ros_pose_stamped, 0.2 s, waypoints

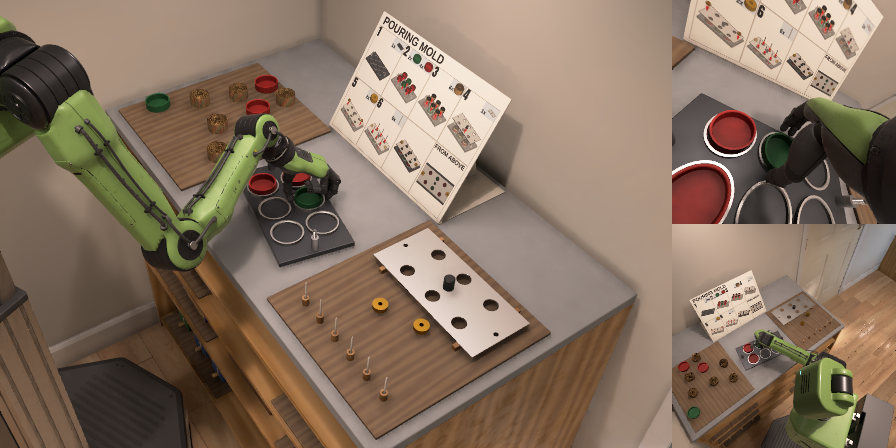R 487 -366 35, 0 0 -100, 72 -70 0, 66, tips 15 7 124, 24 88 125, 7 89 125, -10 41 66. Base. Camera -529 -1041 1120, 62 37 -69, 52 -85 1
pose: {position: {x: 0.4872, y: -0.3663, z: 0.0353}, orientation: {x: -0.921, y: -0.389, z: 0.001, w: 0.001}}
gripper: {position: 0.0665}
thumb: {thumb_x: 0.0153, thumb_y: 0.0068, thumb_z: 0.1242}
index: {index_x: 0.0241, index_y: 0.0881, index_z: 0.1253}
middle: {middle_x: 0.0066, middle_y: 0.0885, middle_z: 0.1250}
ring: {ring_x: -0.0102, ring_y: 0.0406, ring_z: 0.0657}
base: {forward: 0.0000, left: 0.0000, turn_left: 0.000}

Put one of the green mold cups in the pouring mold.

pose: {position: {x: 0.4868, y: -0.3660, z: 0.0355}, orientation: {x: -0.921, y: -0.389, z: 0.001, w: 0.000}}
gripper: {position: 0.0706}
thumb: {thumb_x: 0.0142, thumb_y: 0.0023, thumb_z: 0.1236}
index: {index_x: 0.0241, index_y: 0.0883, index_z: 0.1253}
middle: {middle_x: 0.0066, middle_y: 0.0883, middle_z: 0.1250}
ring: {ring_x: -0.0102, ring_y: 0.0406, ring_z: 0.0661}
